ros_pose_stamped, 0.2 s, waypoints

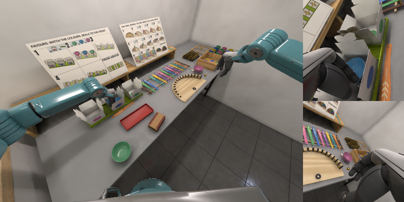R 604 -407 1059, 15 -7 -99, 97 -19 16, 37, tips 15 21 124, 22 73 125, 4 73 125. L 584 213 863, -10 1 -99, -99 1 10, 4, tips 16 -37 124, 16 -56 124, 4 -55 124. Base. Head -4 48. Camera 148 -5 1358, 66 -4 -75, -6 -100 0
right_pose: {position: {x: 0.6044, y: -0.4073, z: 1.0591}, orientation: {x: 0.769, y: 0.634, z: 0.037, w: 0.076}}
right_gripper: {position: 0.0372}
right_thumb: {thumb_x: 0.0151, thumb_y: 0.0206, thumb_z: 0.1242}
right_index: {index_x: 0.0217, index_y: 0.0726, index_z: 0.1251}
right_middle: {middle_x: 0.0037, middle_y: 0.0730, middle_z: 0.1252}
left_pose: {position: {x: 0.5840, y: 0.2128, z: 0.8628}, orientation: {x: 0.703, y: -0.709, z: -0.039, w: 0.035}}
left_gripper: {position: 0.0038}
left_thumb: {thumb_x: 0.0157, thumb_y: -0.0368, thumb_z: 0.1236}
left_index: {index_x: 0.0162, index_y: -0.0559, index_z: 0.1245}
left_middle: {middle_x: 0.0043, middle_y: -0.0554, middle_z: 0.1239}
base: {forward: 0.0000, left: 0.0000, turn_left: 0.000}
head: {pan: -0.063, tilt: 0.844}

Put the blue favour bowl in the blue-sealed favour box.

right_gripper: {position: 0.0369}
right_thumb: {thumb_x: 0.0153, thumb_y: 0.0206, thumb_z: 0.1243}
right_index: {index_x: 0.0216, index_y: 0.0723, index_z: 0.1251}
right_middle: {middle_x: 0.0037, middle_y: 0.0729, middle_z: 0.1252}
left_pose: {position: {x: 0.5843, y: 0.2118, z: 0.8898}, orientation: {x: 0.704, y: -0.709, z: -0.029, w: 0.027}}
left_gripper: {position: 0.0044}
left_thumb: {thumb_x: 0.0163, thumb_y: -0.0362, thumb_z: 0.1240}
left_index: {index_x: 0.0155, index_y: -0.0562, index_z: 0.1245}
left_middle: {middle_x: 0.0044, middle_y: -0.0554, middle_z: 0.1239}
base: {forward: 0.0000, left: -0.0002, turn_left: 0.000}
